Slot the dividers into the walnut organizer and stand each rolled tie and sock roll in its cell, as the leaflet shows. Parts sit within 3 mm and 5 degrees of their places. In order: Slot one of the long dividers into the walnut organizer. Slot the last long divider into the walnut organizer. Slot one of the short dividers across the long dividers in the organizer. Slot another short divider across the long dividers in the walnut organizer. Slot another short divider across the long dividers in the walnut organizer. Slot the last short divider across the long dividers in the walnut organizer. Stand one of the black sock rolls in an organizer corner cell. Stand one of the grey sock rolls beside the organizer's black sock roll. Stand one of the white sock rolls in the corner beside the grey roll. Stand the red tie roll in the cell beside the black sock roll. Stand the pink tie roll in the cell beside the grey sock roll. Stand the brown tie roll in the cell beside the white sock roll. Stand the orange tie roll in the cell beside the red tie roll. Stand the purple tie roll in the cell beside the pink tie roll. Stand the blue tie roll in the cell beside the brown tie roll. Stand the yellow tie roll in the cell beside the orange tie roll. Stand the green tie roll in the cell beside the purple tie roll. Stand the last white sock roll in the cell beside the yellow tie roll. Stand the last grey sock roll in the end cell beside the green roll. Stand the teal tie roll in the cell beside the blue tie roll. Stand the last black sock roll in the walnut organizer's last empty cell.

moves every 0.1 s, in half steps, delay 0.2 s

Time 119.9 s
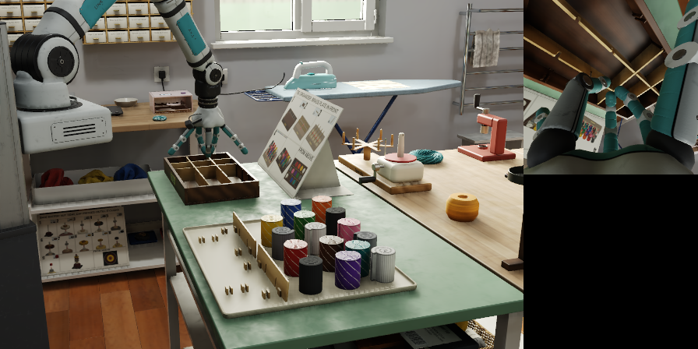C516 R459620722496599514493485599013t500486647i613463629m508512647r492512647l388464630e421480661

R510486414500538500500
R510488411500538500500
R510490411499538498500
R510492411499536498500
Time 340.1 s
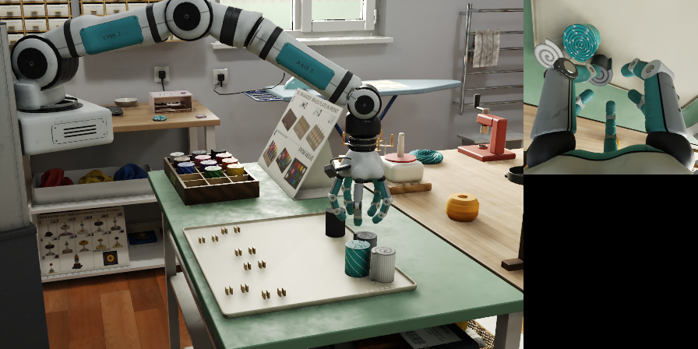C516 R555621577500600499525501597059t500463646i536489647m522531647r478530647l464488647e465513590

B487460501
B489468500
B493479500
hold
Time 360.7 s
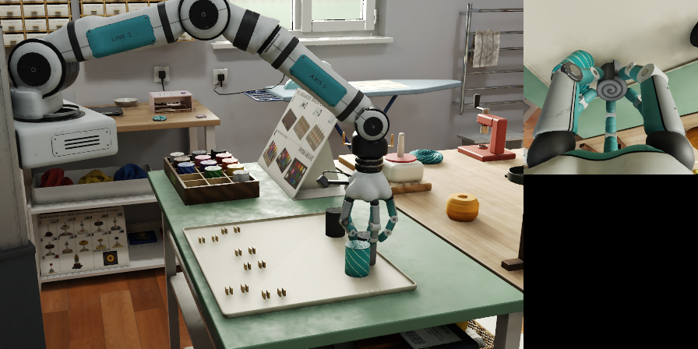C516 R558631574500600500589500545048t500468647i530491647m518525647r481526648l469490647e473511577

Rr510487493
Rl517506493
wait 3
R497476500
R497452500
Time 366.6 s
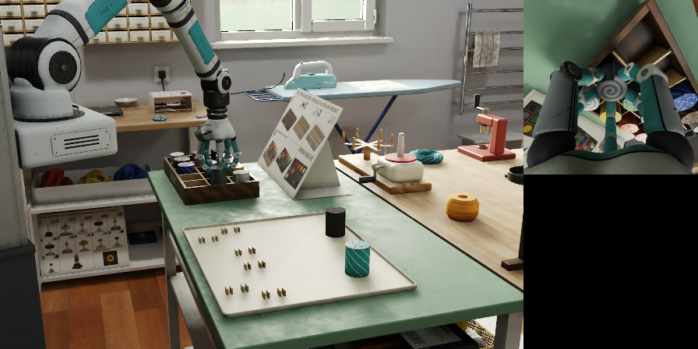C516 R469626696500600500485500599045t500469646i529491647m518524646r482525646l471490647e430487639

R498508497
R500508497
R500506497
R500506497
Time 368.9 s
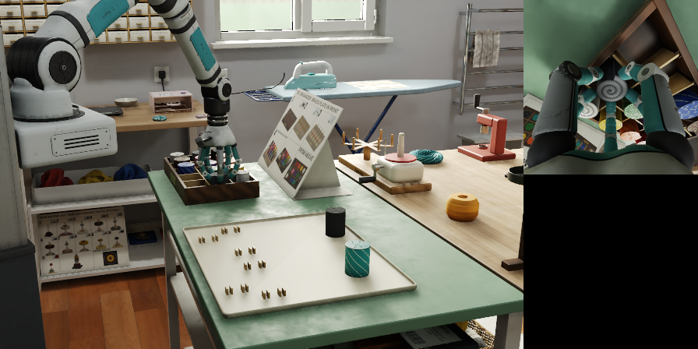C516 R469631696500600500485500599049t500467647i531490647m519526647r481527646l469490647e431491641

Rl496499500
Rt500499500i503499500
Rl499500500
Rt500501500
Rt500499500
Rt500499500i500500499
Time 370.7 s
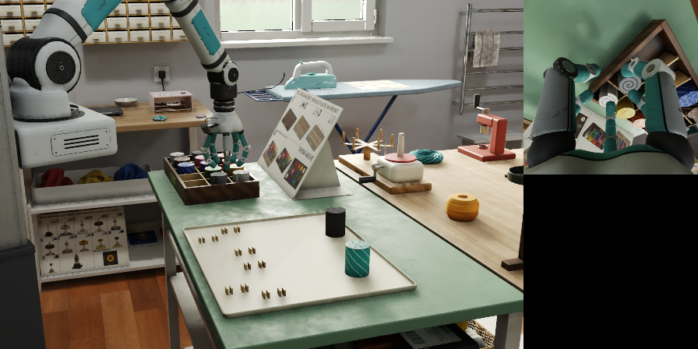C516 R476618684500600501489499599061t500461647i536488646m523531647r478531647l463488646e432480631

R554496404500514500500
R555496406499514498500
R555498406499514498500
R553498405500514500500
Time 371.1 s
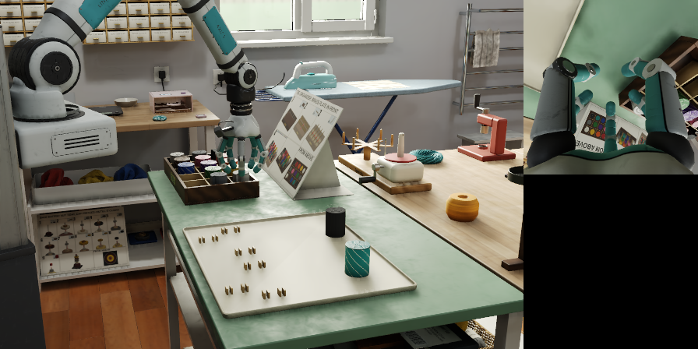C516 R488617664499600501500499600062t500461647i537488646m523532647r477531647l463488646e438477621

R554496407500514500500
R554496407499514498500
R554498407497514500500
R555498406497514500500
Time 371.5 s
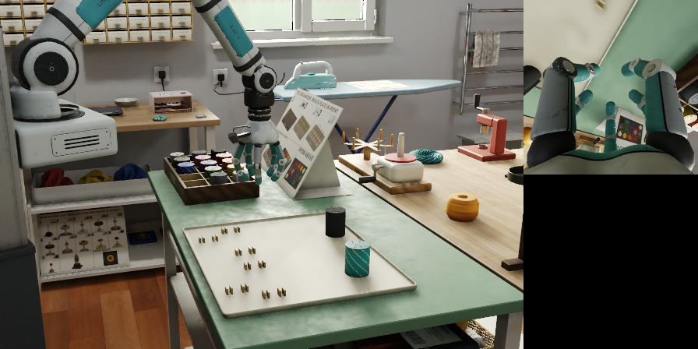C516 R501617644500600501511499599062t500461647i537488646m523532647r477531647l463488646e444476611

R555500406500514500500
R555500406500514500500
R553500405499514498500
R553498405499514498500
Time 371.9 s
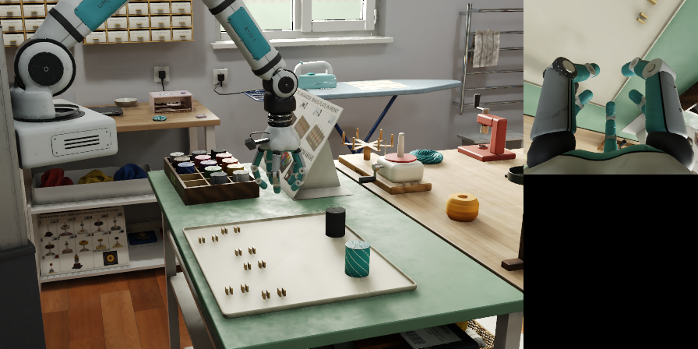C516 R513617624500600500521500598062t500461647i537488646m523532647r477531647l463488646e450478601

R553498405499514498500
R554500407499514498500
R552502408500514500500
R552502408500514500500
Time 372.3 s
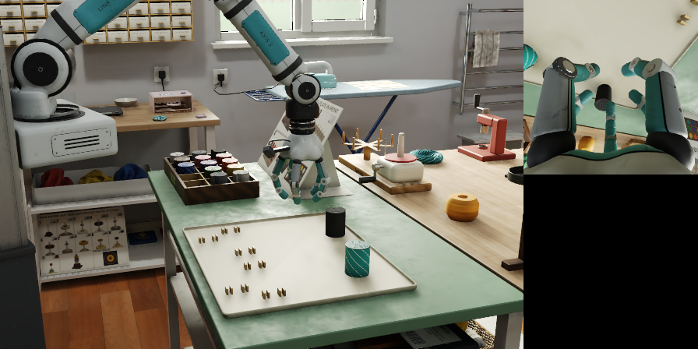C516 R525617603500600500531500595062t500461647i537488646m523532647r477531647l462488646e455481591

R554502407499514498500
R552502408499514498500
R550504409499514498500
R545510418499510498500
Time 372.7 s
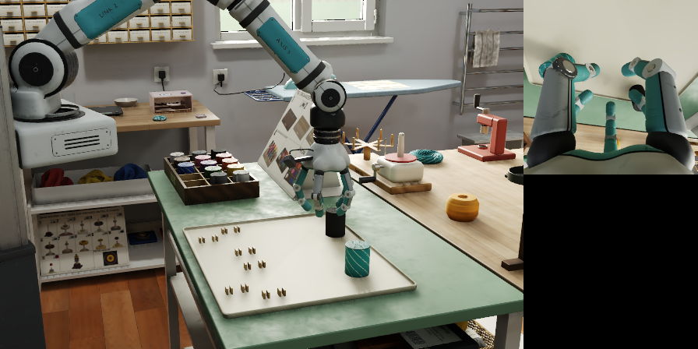C516 R538618583500600501541500591062t500461647i537488646m523532647r477531647l462488646e461487581

R537516431500506500500
R527518448
R520518463499502498500
R510510483
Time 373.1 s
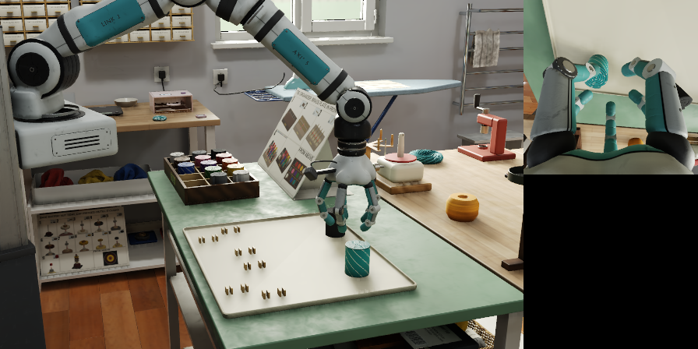C516 R548620566500600501548500588062t500461647i537488646m523532647r477531647l462488646e467497572

R502502496
hold
hold
hold
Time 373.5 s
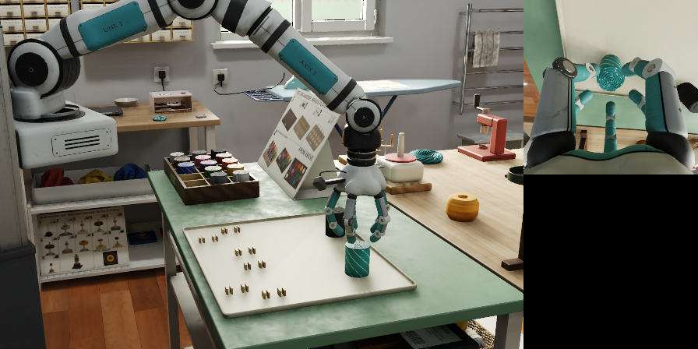C516 R551623561500600500549500587062t500461647i537488646m523532647r477531647l462488646e468501570

hold
R496496501
R495496504
hold
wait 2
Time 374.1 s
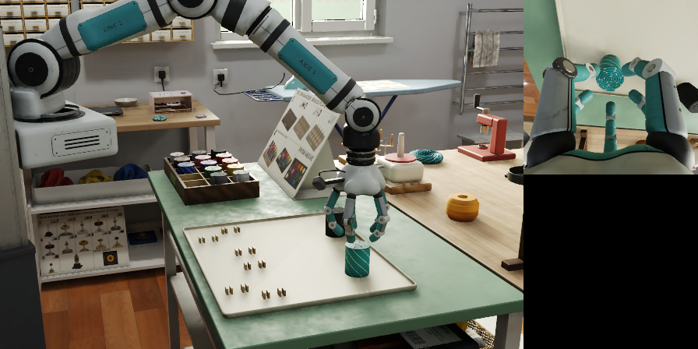C516 R551623561500600500549500587062t500461647i537488646m523532647r477531647l462488646e468501570

R497506500
R497516500
R497520500
R498520501
R498518501
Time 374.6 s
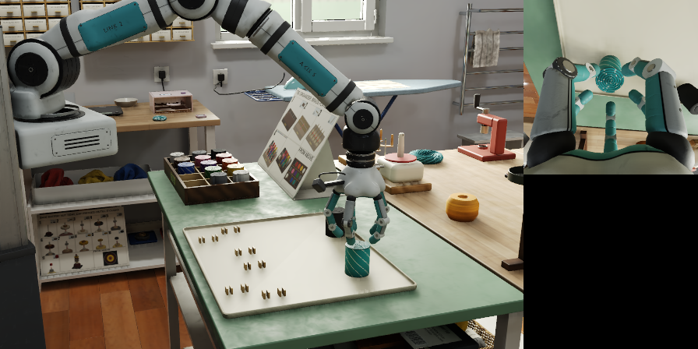C516 R551625561500600500549500587062t500461647i537488646m523532647r477531647l462488646e469502570

R498516501
R497512500
R497510500
hold
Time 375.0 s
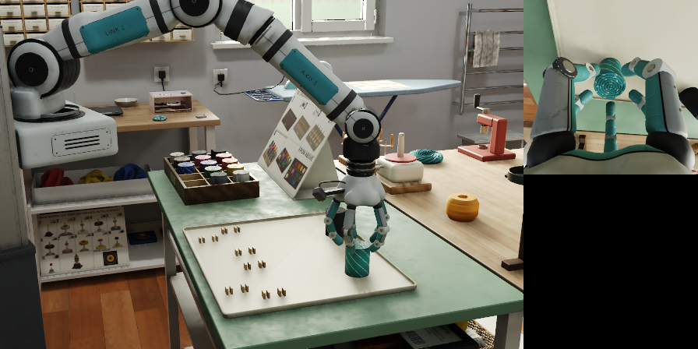C516 R551629561500600500549500587062t500461647i537488646m523532647r477531647l462488646e470505570

hold
hold
hold
Rt500504500i497501500m498497500r502497500l503501500
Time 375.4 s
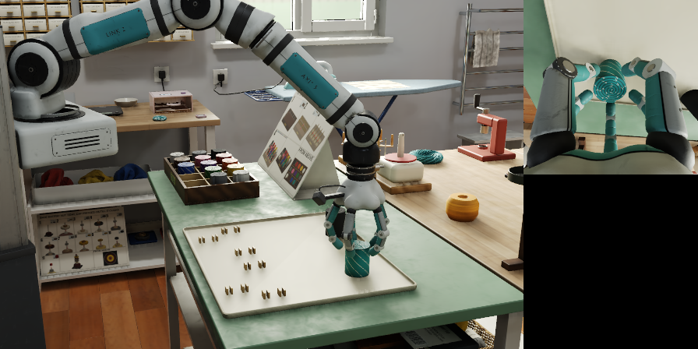C516 R551631561500600500549500587062t500461647i537488646m523532647r477531647l462488646e470506570

Rt500507500i494502500m496494500r504494500l506502500
Rt500510500i491503500m494492500r506492500l509503500
Rt500510500i490503500m493491500r507491500l510503500
Rt500501499i499500500m499499499r501499499l507502500
Rt500505497i495502497m496495496r504494496l504501497
Rt500509495i489504494m492489493r508489493l510503494
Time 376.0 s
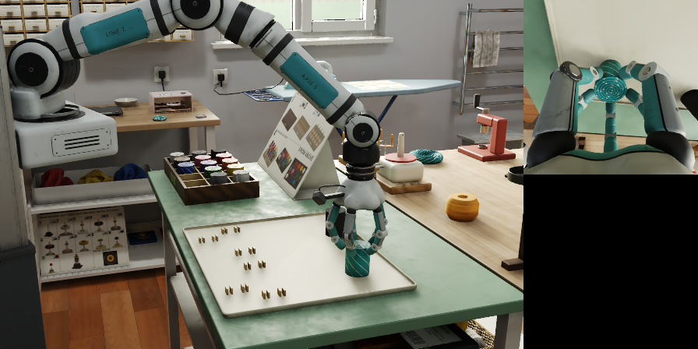C516 R551631561500600500549500587049t500468648i531490647m519526648r481526648l469490647e470506570

Rt500512495i484505493m490486493r510486493l513504493
Ri486505494m491487494
hold
hold
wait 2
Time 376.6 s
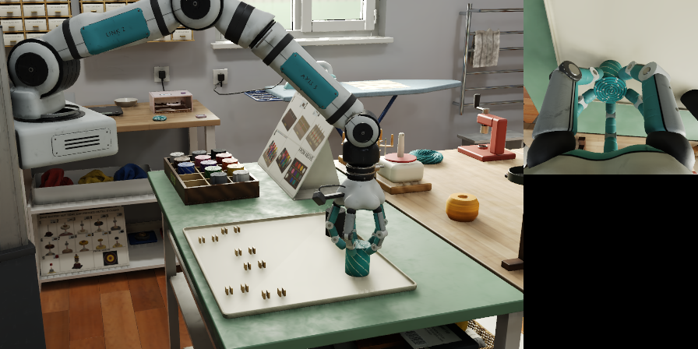C516 R551631561500600500549500587048t500468646i530490646m519526646r481525646l470490646e470506570

hold
R497474502
R497450502
R495426504
R488416511
R473420534500498500500
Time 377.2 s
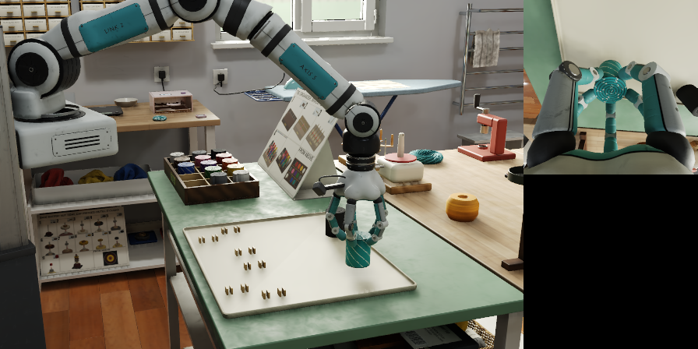C516 R551624562500600500549500587048t500468646i530490646m519526646r481525646l470490646e469503570

R456438562500496500500
R441464579498494501500
R436484588500490503500
R433494592501488502500
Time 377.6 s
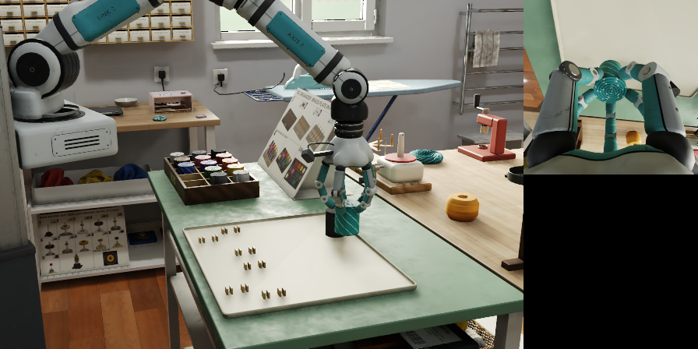C516 R544609571501600500547500588048t500468646i530490646m519526646r481525646l470490646e462489574

R435496591500488500500
R435496591500488500500
R435496591501486502500
R435496591501486502500
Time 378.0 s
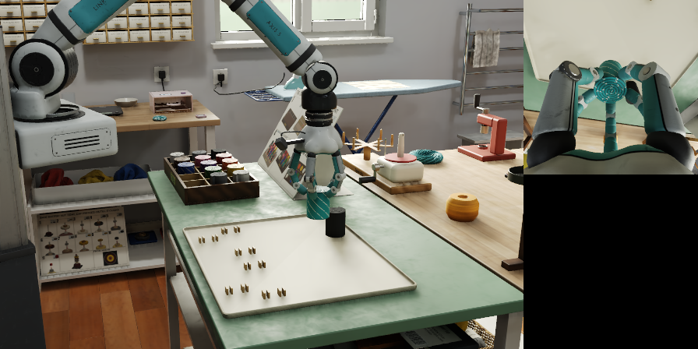C516 R530609590501600499539500592048t500468646i530490646m519525646r481525646l470490646e455479583

R435496591501488502500
R435496591502488499500
R434498590502488499500
R434498590501488502500
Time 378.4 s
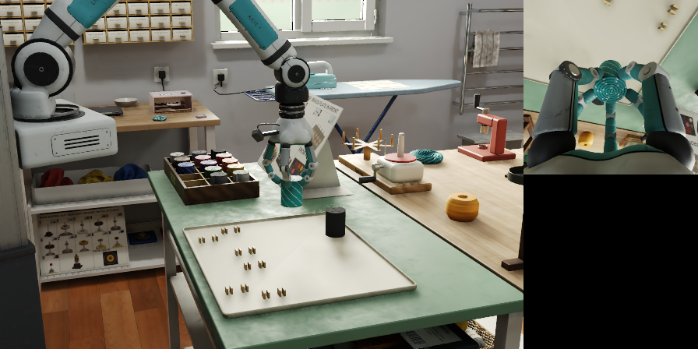C516 R516608610500600499530500595047t500468646i530490646m519525646r481525646l470490646e448473592

R435498591501488502500
R435498591501488502500
R434498590501488502500
R434500590501488502500
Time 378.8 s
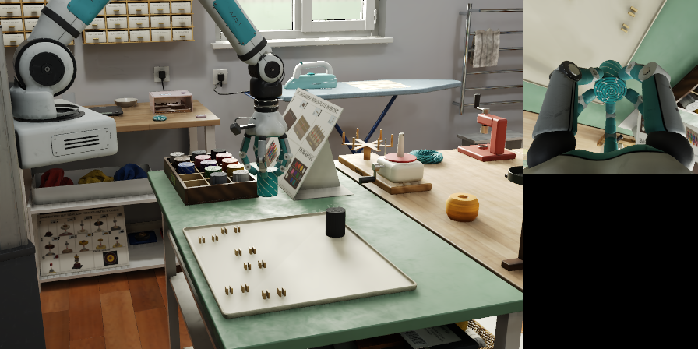C516 R502608630500600500521500598047t500468646i530490646m519525646r481525646l470490646e441469601

R434500590502488499500
R434498590502486499500
R434498590501486502500
R436498588501488502500
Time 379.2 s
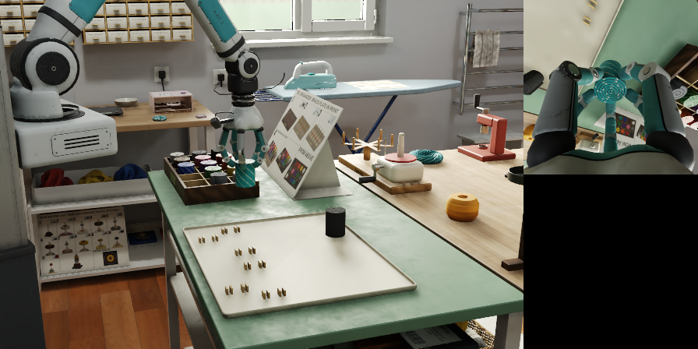C516 R487608650501600499512500599047t500468646i530490646m519525646r481525646l470490646e434468610

R436498588501488502500
R436498588501488502500
R436500588501488502500
R436500588503488500500
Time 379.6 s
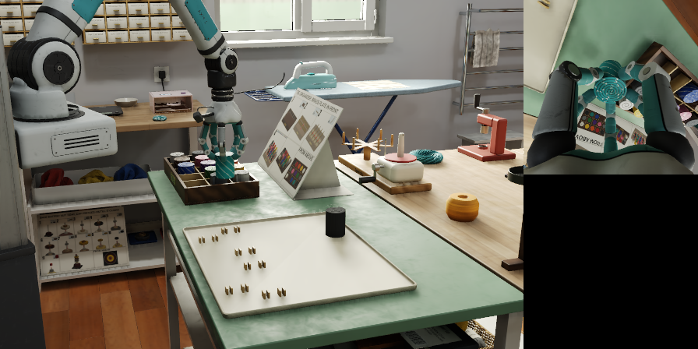C516 R473608670500600499503501600047t500468646i530490646m519525646r481525646l470490646e428469620

R437498590503488500500i486504494m492488495r508487494
R437500587500488500500
R439504583500486500500
R448512572503486500500
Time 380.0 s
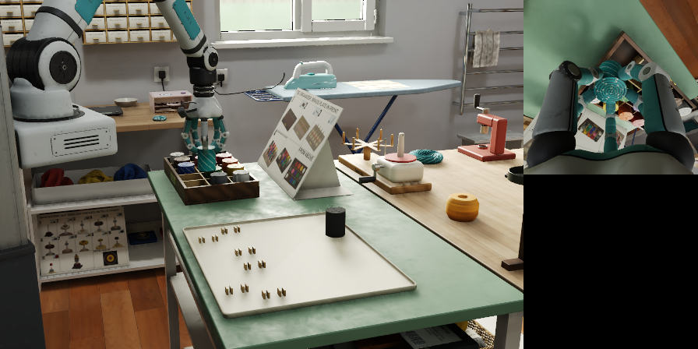C516 R459609690500600499494501600047t500468646i530490646m519525646r481525646l470490646e421472629

R459522559503488500500
R472534540
R484544522
R493542507
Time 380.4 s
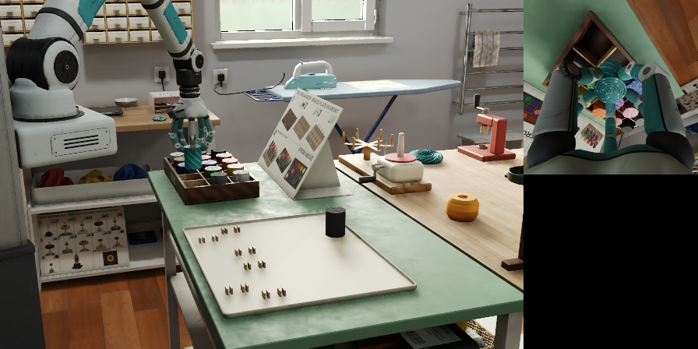C516 R448613705500600499484501599047t500468646i530490646m519525646r481525646l470490646e417478638

R497536500
R498530497
R499526496
R500514497
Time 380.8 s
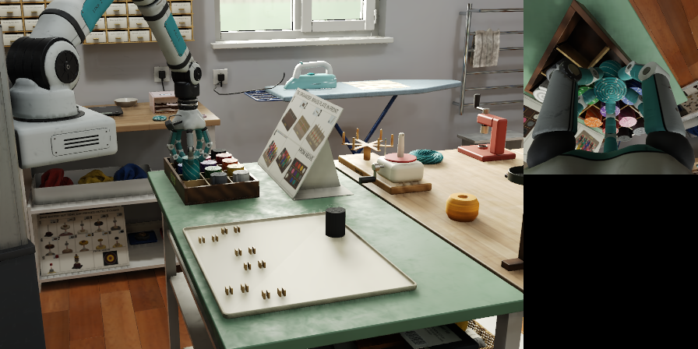C516 R447622707500600500484500599047t500468646i530490646m519525646r481525646l470490646e417484643

hold
hold
hold
hold
hold
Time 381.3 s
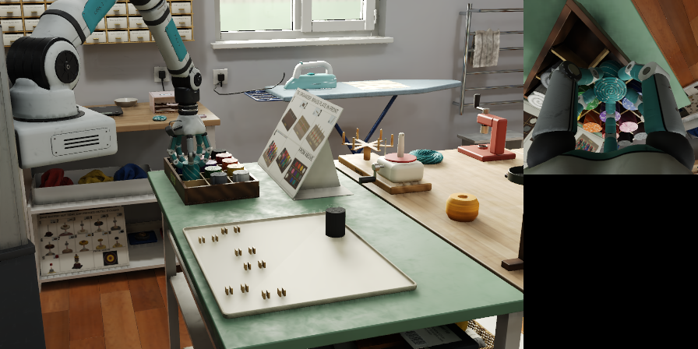C516 R447625707500600500485500599047t500468646i530490646m519525646r481525646l470490646e418486645

R501498494
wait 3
R500500497
R499504496
R498506497
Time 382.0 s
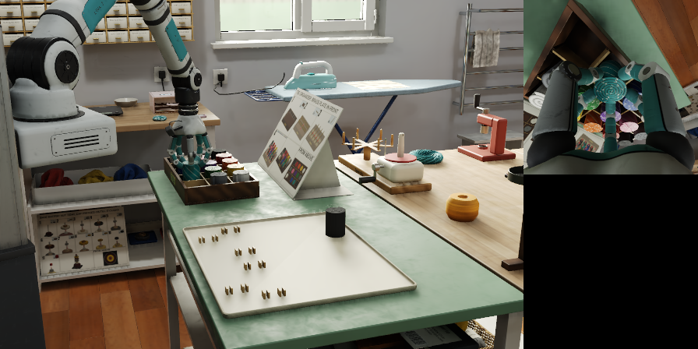C516 R447625707500600500485500599047t500468646i530490646m519525646r481525646l470490646e418486645

R498508497
R499508498
R500508497
R500508497
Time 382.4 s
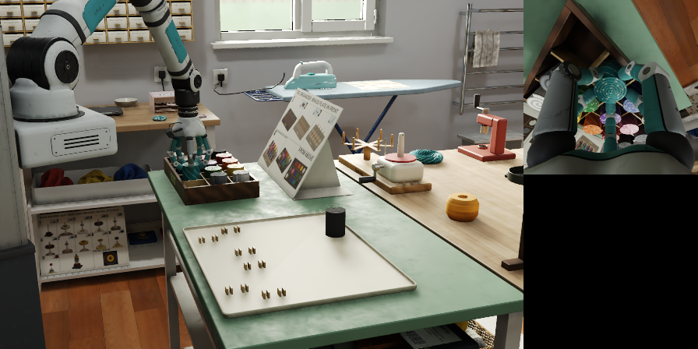C516 R447627707500600500485500599047t500468646i530490646m519525646r481525646l470490646e418487645

R499508496
R498506497
R499506498
R499504498
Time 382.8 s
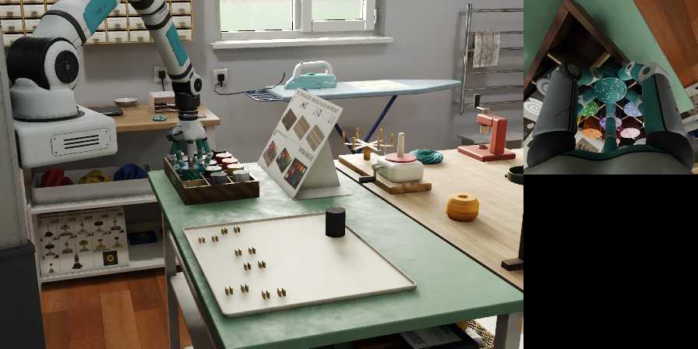C516 R447629707500600500485500599047t500468646i530490646m519525646r481525646l470490646e419488646

R500504497
R499504496
R499504496t500512495i486505494m491489495l512505495
hold
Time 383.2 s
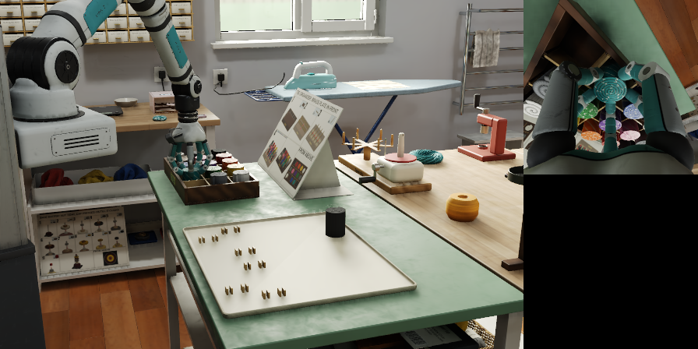C516 R447631707500600500484500599047t500468646i530490646m519525646r481525646l470490646e419489647

R500498497
hold
R499498498
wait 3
Rt500509497i489503496m493491497r506490496l510504497
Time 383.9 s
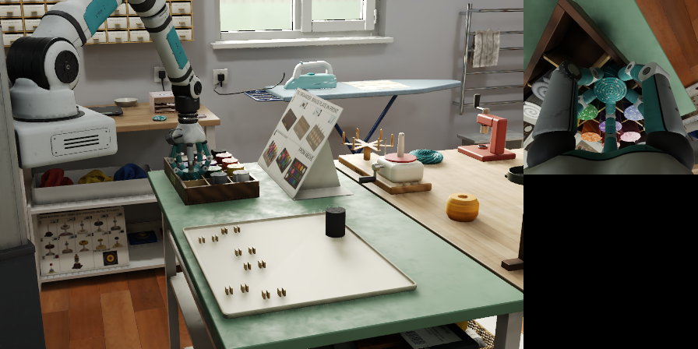C516 R447631707500600500485500599048t500468646i530490646m519526647r481526646l469490646e419490647

Rt500503499i496501499m498497499r502497499l503501499
Rt500499500i501500500m500501500r500501500l499500500
hold
Rt500499500i501500500m500501500r500501500
Rm501501500l499500500
Rt500498500i502499500m502502500r498502500l498499500
Ri503499500l498499500
Ri502499500
Rt500499500i501500500
Rt500499500m500501500r500501500
Rt500499500i501500500
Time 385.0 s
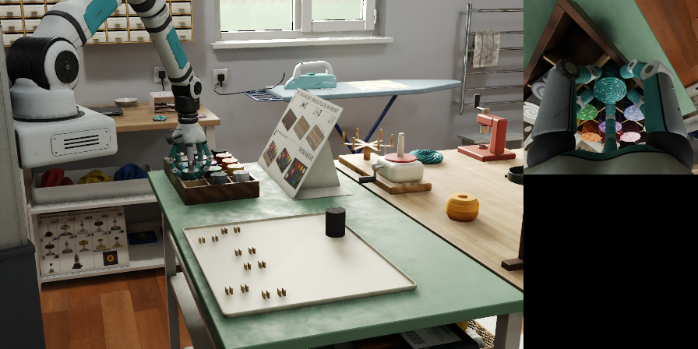C516 R446631707500600500485500599057t500464647i534489646m521529647r478529647l466489646e419490647

Rt500499500l499500500
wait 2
R500480497
R501462494
R513448483500502500500
R528446470500504500500t500498500i502499500m501501500r499502500l498500500
R549454452500506500500m502502500r498502500l498499500
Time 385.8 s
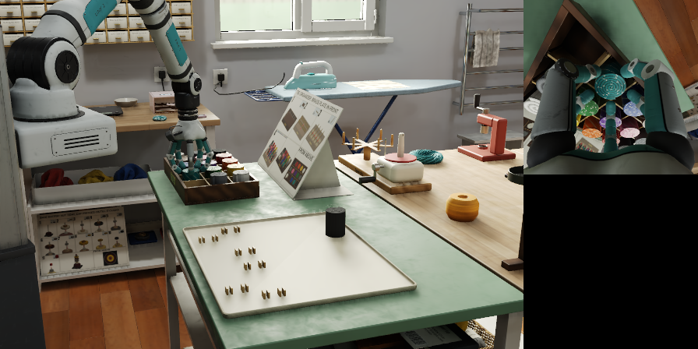C516 R447627706500600500485500599057t500463647i535489646m521530647r479530647l465489646e419487646

R566468435500510500500t500498500
R578482427500512500500r499501500
R578490424500512500500
R578494424500512500500
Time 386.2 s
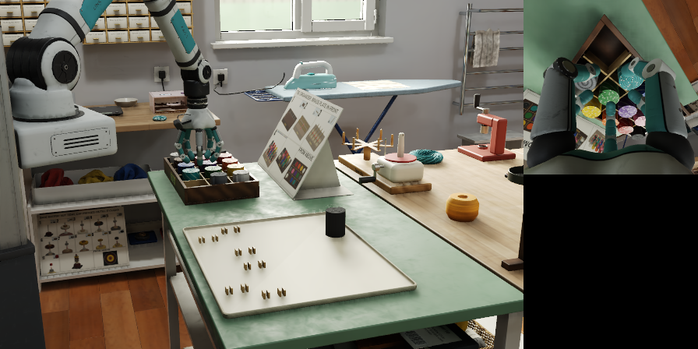C516 R457618697500600500489500599062t500461647i537488646m523531647r477531647l463488646e422480637

R577496422498512501500
R578496424499512498500
R579496425499512498500
R577498425500512500500
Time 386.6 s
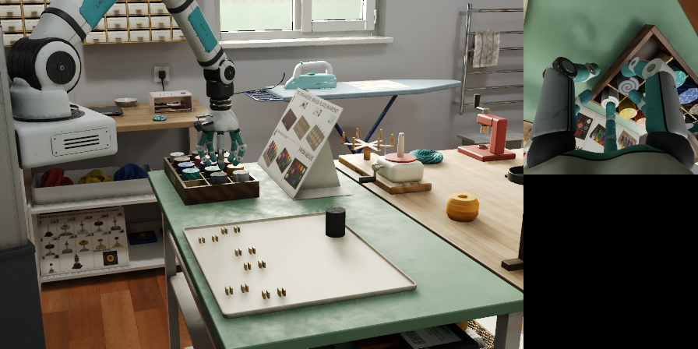C516 R474617681499600500499500600063t500461647i537488646m523532647r477532647l463488646e431478629

R577498425500512500500
R578498424499512498500
R578498424499512498500
R578500424499512498500
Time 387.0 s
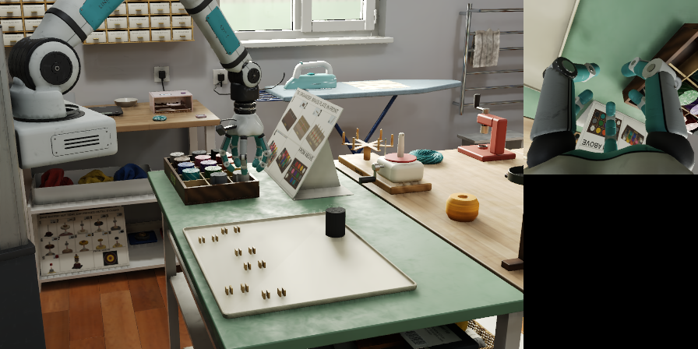C516 R491617666499600500508500600063t500461647i537488646m523532647r477532647l463488646e439478621

R579500425500510500500
R579500425500512500500
R578502424499512498500
R577502425499512498500
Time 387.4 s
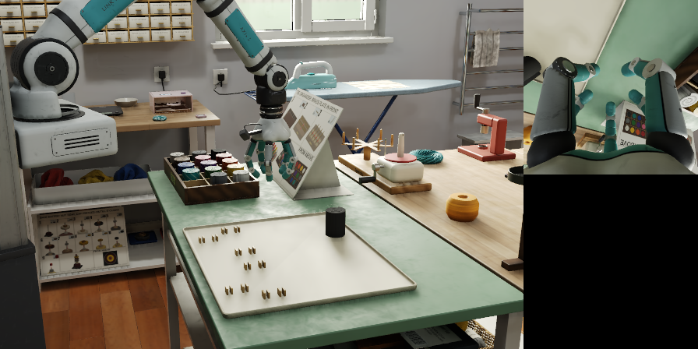C516 R509617650499600500516500599063t500461647i537488646m523532647r477532647l463488646e448481614

R574502425499512498500
R575504426499512498500
R573506427500512500500
R566510435502510499500
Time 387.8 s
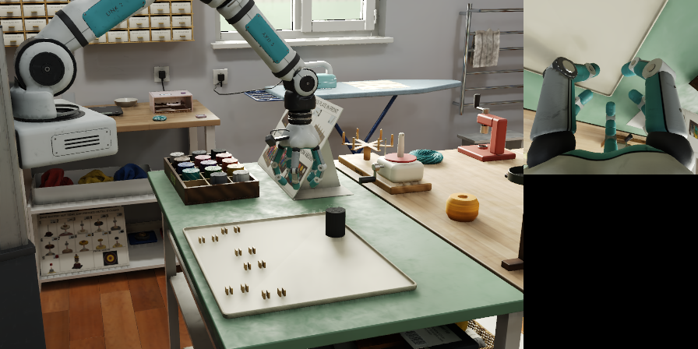C516 R526618634500600500525500597063t500461647i537488646m523532647r477532647l463488646e456487606

R557514446500506497500
R544518458499504498500
R529518469
R515510484
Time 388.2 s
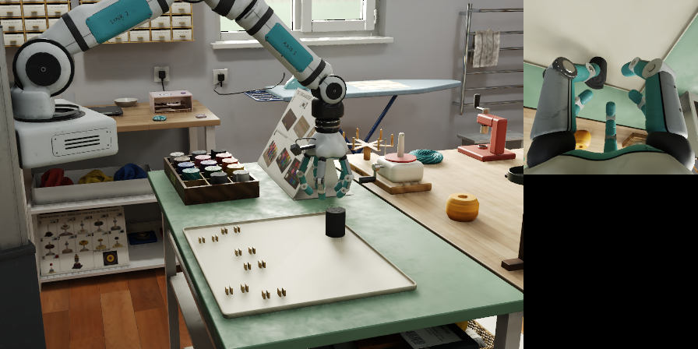C516 R541620620500600500532500595063t500461647i537488646m523532647r477532647l463488646e463495599

hold
hold
R497498500
hold
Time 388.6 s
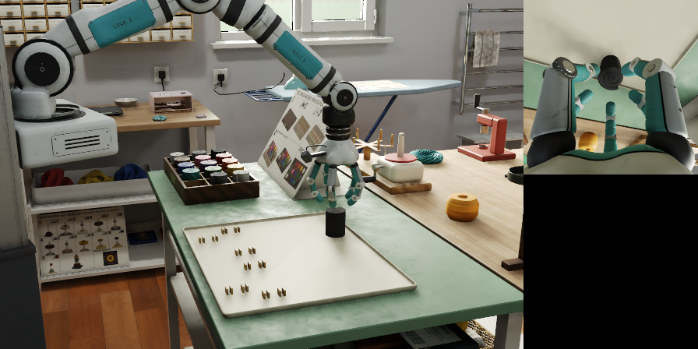C516 R546623616500600500533500595063t500461647i537488646m523532647r477532647l463488646e466499597

hold
hold
R496498501
hold
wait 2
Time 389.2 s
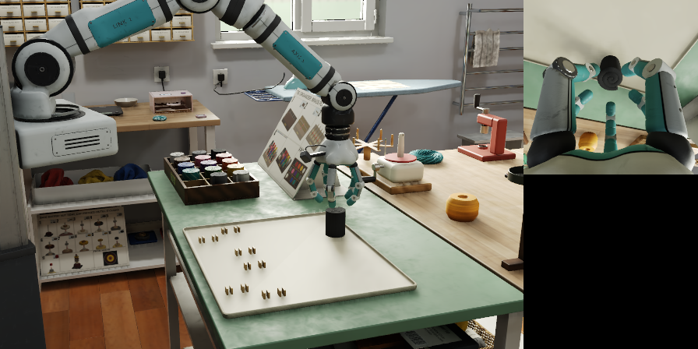C516 R546623616500600500533500595063t500461647i537488646m523532647r477532647l463488646e466499597

R499508498
R497516500
R497522500
R497520500
R497518500
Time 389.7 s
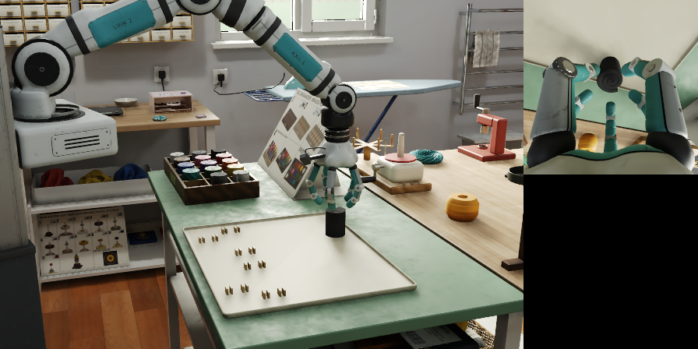C516 R545625616500600500533500595063t500461647i537488646m523532647r477532647l463488646e466500598

R499516498
R500514500
R500510500
R497506500
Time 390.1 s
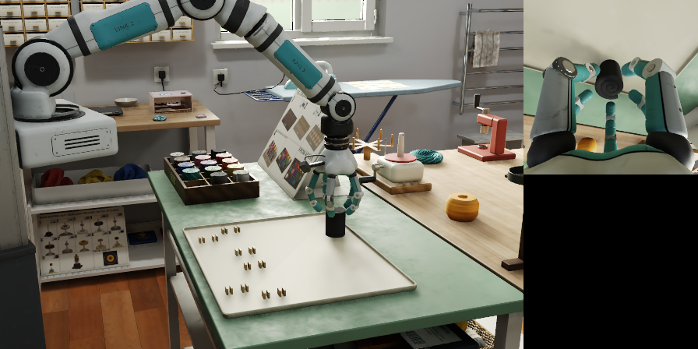C516 R545630616500600500533500595063t500461647i537488646m523532647r477532647l463488646e468503598

hold
hold
hold
Rt500504500i497501500m498497500r502497500l503501500
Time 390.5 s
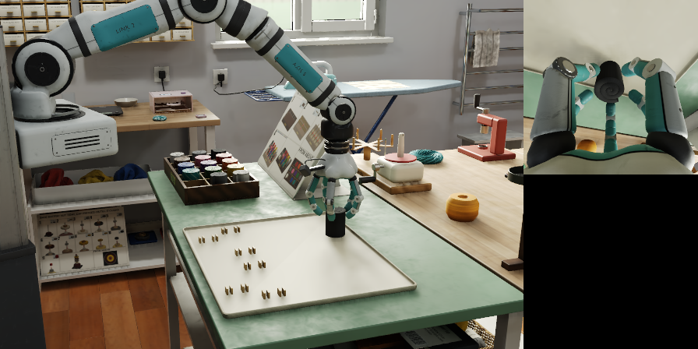C516 R545631616500600500533500595063t500461647i537488646m523532647r477532647l463488646e468504598

Rt500507500i494502500m496494500r504494500l506502500
Rt500510500i491503500m494492500r506492500l509503500
Rt500510500i490504500m493491500r507491500l510504500
Rt500501500i496502500m497495500r504495500l506502500
Rt500503499i497501499m497496498r503497498l502501499
